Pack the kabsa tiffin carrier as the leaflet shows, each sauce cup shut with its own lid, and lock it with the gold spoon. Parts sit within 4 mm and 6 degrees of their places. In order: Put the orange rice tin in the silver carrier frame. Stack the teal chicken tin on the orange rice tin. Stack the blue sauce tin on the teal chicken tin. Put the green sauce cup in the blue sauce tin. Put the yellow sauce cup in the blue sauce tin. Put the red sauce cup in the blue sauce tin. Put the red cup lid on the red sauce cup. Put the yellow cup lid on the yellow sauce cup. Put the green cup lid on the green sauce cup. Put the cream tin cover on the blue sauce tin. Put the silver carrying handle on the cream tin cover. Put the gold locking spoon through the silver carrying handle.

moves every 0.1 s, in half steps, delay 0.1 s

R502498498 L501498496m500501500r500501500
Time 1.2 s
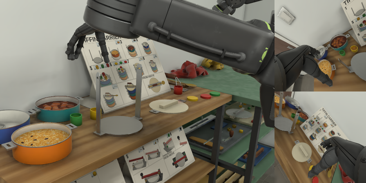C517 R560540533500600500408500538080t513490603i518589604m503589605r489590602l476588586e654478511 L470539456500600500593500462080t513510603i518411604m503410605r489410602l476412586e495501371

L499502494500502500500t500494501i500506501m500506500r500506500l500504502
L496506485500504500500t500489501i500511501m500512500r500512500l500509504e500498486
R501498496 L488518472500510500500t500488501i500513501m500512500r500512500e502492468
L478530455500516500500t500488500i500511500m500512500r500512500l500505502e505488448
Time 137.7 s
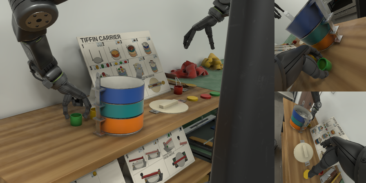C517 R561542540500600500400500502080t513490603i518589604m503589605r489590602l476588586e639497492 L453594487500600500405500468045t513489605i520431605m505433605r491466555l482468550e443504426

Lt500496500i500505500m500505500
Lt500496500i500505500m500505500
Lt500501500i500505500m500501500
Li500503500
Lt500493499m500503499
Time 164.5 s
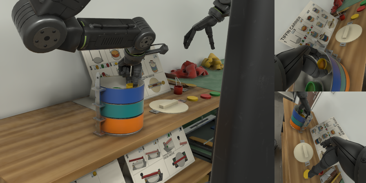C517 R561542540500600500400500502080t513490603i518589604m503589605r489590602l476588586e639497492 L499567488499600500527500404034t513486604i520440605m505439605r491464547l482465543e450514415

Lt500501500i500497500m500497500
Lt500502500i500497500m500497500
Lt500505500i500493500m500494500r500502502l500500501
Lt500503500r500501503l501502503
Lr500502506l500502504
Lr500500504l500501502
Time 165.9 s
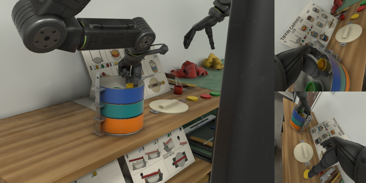C517 R561542540500600500400500502080t513490603i518589604m503589605r489590602l476588586e639497492 L499567488499600499527500404046t513490605i520431605m506431605r492466555l482467548e450514415

L500486498
L501472496500504500500
L501458496502506498500
L500450498502508498500
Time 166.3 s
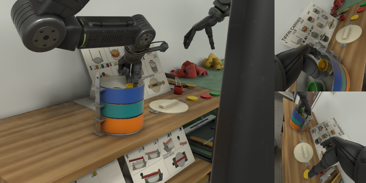C517 R561542540500600500400500502080t513490603i518589604m503589605r489590602l476588586e639497492 L499565488499600499527500404046t513490605i520431605m506431605r492466556l482467550e449514415

L498446502500512498500
L489450507500522498500
L480456511500530500500e458452508
L474462514500536500500
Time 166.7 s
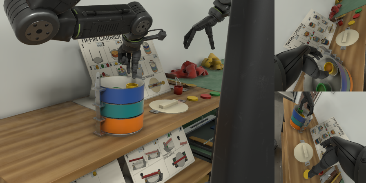C517 R561542540500600500400500502080t513490603i518589604m503589605r489590602l476588586e639497492 L498556489500600500518500402046t513490605i520431605m506431605r492466556l482467550e446510415

L469468516500538500500
L467472520500540500500
L465472521500540500500
L464472527500540498500
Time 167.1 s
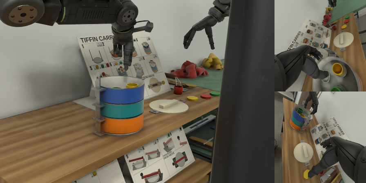C517 R561542540500600500400500502080t513490603i518589604m503589605r489590602l476588586e639497492 L493551492499600500495500400046t513490605i520431605m506431605r492466556l482467550e439501416

L463472531500540498500
L461476535500538498500
L458478537500538500500
L456480540500538500500
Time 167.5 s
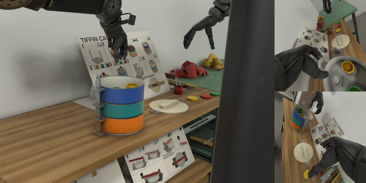C517 R561542540500600500400500502080t513490603i518589604m503589605r489590602l476588586e639497492 L487546497500600500472500404046t513490605i520431605m506431605r492466556l482467550e434493417

L453478544500540500500
L449478547500540500500
L447476549500538500500
L444476553502538500500
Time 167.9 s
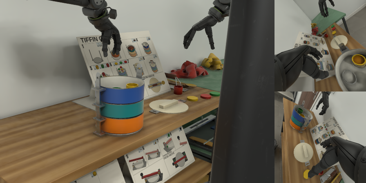C517 R561542540500600500400500502080t513490603i518589604m503589605r489590602l476588586e639497492 L479543505499600499451499413046t513490605i520431605m506431605r492466556l482467550e432487420

L446478553502538500500
L451482548502534500500
L458486539500528500500
L470488526500520500500
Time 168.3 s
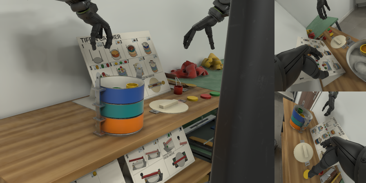C517 R561542540500600500400500502080t513490603i518589604m503589605r489590602l476588586e639497492 L470540514500600500434500425046t513490605i520431605m506431605r492466556l482467550e433485427

L482490516500514500500
L493494507
hold
hold
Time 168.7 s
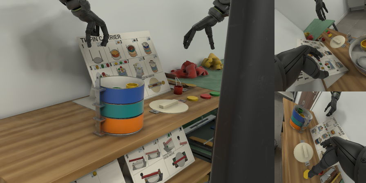C517 R561542540500600500400500502080t513490603i518589604m503589605r489590602l476588586e639497492 L466539517500600500428500431046t513490605i520431605m506431605r492466556l482467550e434486431

hold
hold
B499497505
B498492513
B498485522
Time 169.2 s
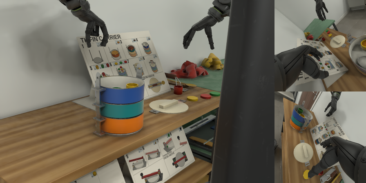C517 R560542540500600500400500501080t513490603i518589604m503589605r489590602l476588586e639497492 L466539517500600500429500430046t513490605i520431605m506431605r492466556l482467550e434486430

B497479531
B495474540
B494468549
B494463556
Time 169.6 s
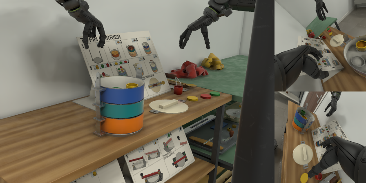C517 R556542540500600500400500491080t513490603i518589604m503589605r489590602l476588586e639497500 L465539508500600500436500423046t513490605i520431605m506431605r492466556l482467550e441486421

B494458563
B494455569
B494451574
B493448578
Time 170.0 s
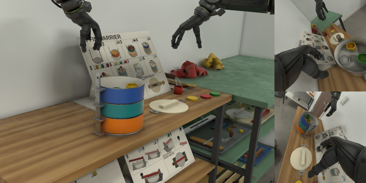C517 R550542540500600500403500475080t513490603i518589604m503589605r489590602l476588586e638497515 L464539494500600500449500414046t513490605i520431605m506431605r492466556l482467550e456486402

B493446582
B493445585
B493444585
B493444585
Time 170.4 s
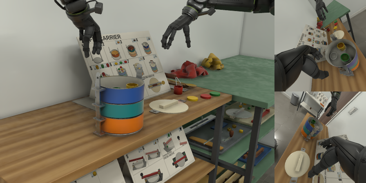C517 R539542539500600500413500450080t513490603i518589604m503589605r489590602l476588586e632497535 L469539471500600500474500404046t513490605i520431605m506431605r492466556l482467550e482486383

B493445584
B493446582
B493448579
B494451575
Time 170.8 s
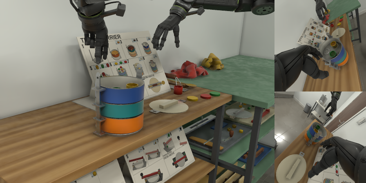C517 R531542535500600500426500433080t513490603i518589604m503589605r489590602l476588586e621497554 L477539455500600500495500400046t513490605i520431605m506431605r492466556l482467550e512486370

B494455569
B494459563
B494463556
B495468549
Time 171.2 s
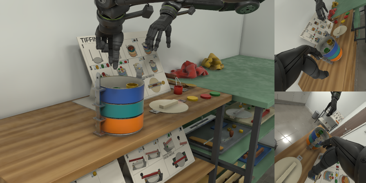C517 R523542530500600500442500418080t513490603i518589604m503589605r489590602l476588586e608497567 L489539440500600499517499401046t513490605i520431605m506431605r492466556l482467550e539486364

B496473541
B496479532
B497485522
B498492513
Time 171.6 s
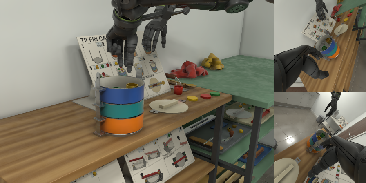C517 R520542527500600500452500412080t513490603i518589604m503589605r489590602l476588586e600497573 L496539433500600499528499404046t513490605i520431605m506431605r492466556l482467550e556486364

hold
hold
hold
hold
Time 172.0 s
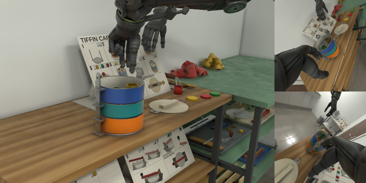C517 R520542526500600500453500412080t513490603i518589604m503589605r489590602l476588586e598497574 L497539432500600500529500404046t513490605i520431605m506431605r492466556l482467550e560486364

hold
hold
hold
hold
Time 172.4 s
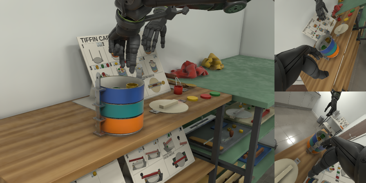C517 R520542526500600500453500412080t513490603i518589604m503589605r489590602l476588586e598497574 L497539432500600500529500404046t513490605i520431605m506431605r492466556l482467550e560486364

hold
hold
R502502500
R504508501e496510497 Le498506502
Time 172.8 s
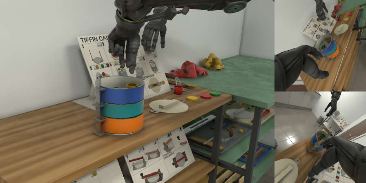C517 R520542526500600500453500412080t513490603i518589604m503589605r489590602l476588586e598497574 L497539432500600500529500404046t513490605i520431605m506431605r492466556l482467550e560486364

R504516501e496518497 L504496501e496512499
R502522500e496526497 Le496518499
R502528500e496532497 L502496500e496520497
R502534500e496536497 Le496524497
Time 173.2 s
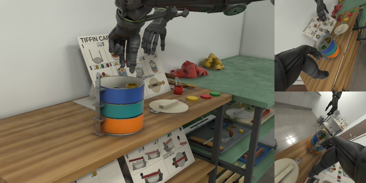C517 R520545526500600500453500412080t513490603i518589604m503589605r489590602l476588586e598500574 L497539432500600500529500404046t513490605i520431605m506431605r492466556l482467550e560487363

R502540500e496542497 Le494528497
R502544500e496546499 Le494530497
R502546500e496550497 Le494532497
R502550500e498552498 Le494534499
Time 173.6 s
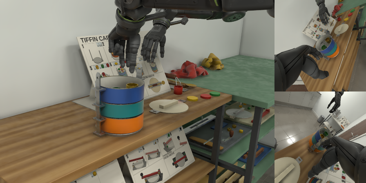C517 R520552526500600500453500412080t513490603i518589604m503589605r489590602l476588586e598506574 L497539432500600499529500404046t513490605i520431605m506431605r492466556l482467550e559491363

R502552498e498552498 Le494534499
R504554499e498554498 Le494536499
R504554501e498554498 Le492536501
R502554500e498554498 Le492536501
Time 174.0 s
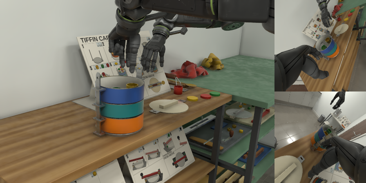C517 R520561526500600500453500412080t513490603i518589604m503589605r489590602l476588586e598515574 L497539432500600500529500404046t513490605i520431605m506431605r492466556l482467550e559497362

R502552500e496554497 Le492536501
R502550500e496554497 Le492538503
R502546500e496552499 Le492538503
R502542500e496548499 Le492534503
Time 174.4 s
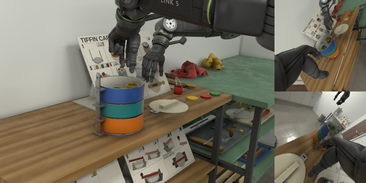C517 R520570526500600500453500412080t513490603i518589604m503589605r489590602l476588586e598524574 L497539432500600500530500404046t513490605i520431605m506431605r492466556l482467550e558503362

R502538500e496542499 Le492530503
R502532500e498534498 L502500500e494524503
R502526500e498528498 L502500500e493520505
R502520500
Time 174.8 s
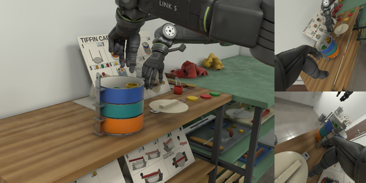C517 R520576526500600500453500412080t513490603i518589604m503589605r489590602l476588586e598531574 L497538432500600500530500404046t513490605i520431605m506431605r492466556l482467550e557508362

hold
R504506499
hold
hold
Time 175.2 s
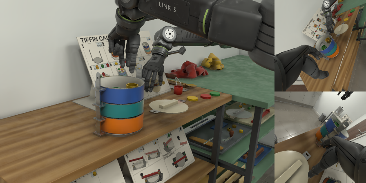C517 R520578526500600500453500412080t513490603i518589604m503589605r489590602l476588586e598534574 L497539432500600500529500404046t513490605i520431605m506431605r492466556l482467550e556509362

R502500500
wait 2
R503498505t500501500i500499500m500499500r500499500l500499500
R509498511500502500500t500504501i500495501m500495500r500495500l500497502
R515498524500504500500i500494501
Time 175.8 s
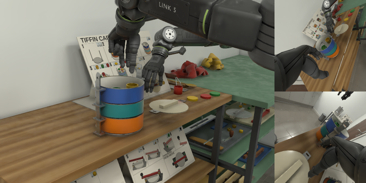C517 R520578526500600500453500412080t513490603i518588605m503589605r489589602l476587586e598534574 L497539432500600500529500404046t513490605i520431605m506431605r492466556l482467550e556509362

R523498536500506500500t500507501i500494501m500495500r500495500
R531498549500508500500i500496500m500495500r500495500l500497501
R538498560500508500500t500512502i500495501m500497500l500496502
R541498564500510500500t500501500i500499500r500499500l500499500
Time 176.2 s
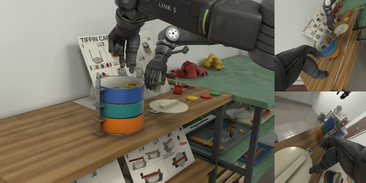C517 R524578533500600500450500413071t513498605i518581605m503582605r490582602l476583588e602532577 L497539432500600500529500404046t513490605i520431605m506431605r492466556l482467550e557509362

R545498567500510500500t500509501i500496501m500497500r500499500l500499501
R545498569500510500500t501518499i500490500m500494500
R545498569500510500500t500501500i500500499m500499500
R543498569500512500500t500491499i500505499m500502500
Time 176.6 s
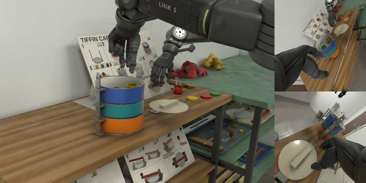C517 R531578544500600500445500417051t513511606i518573606m503578605r490581602l476582589e612529583 L497539432500600500529500404046t513490605i520431605m506431605r492466556l482467550e556509362

R543498567500512500500m500503500
R543496567500512498500
R543496567500510498500
R541496568500510500500
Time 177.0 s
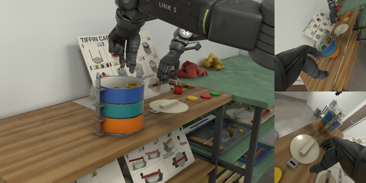C517 R538578555500600500439500421069t513499605i518580605m503580605r490581602l476582589e622524588 L497539432500600500529500404046t513490605i520431605m506431605r492466556l482467550e556509362

R541500568500510500500
R537506570500510500500
R533512569500512500500
R528518571500512500500
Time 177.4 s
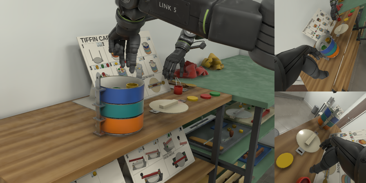C517 R545578567500600500435500424069t513499605i518580605m503580605r490581602l476582589e629518591 L497539432500600500529500404046t513490605i520431605m506431605r492466556l482467550e556509362

R524520570500512498500
R520522561500510498500
R515520551502508500500
R511516536502506500500
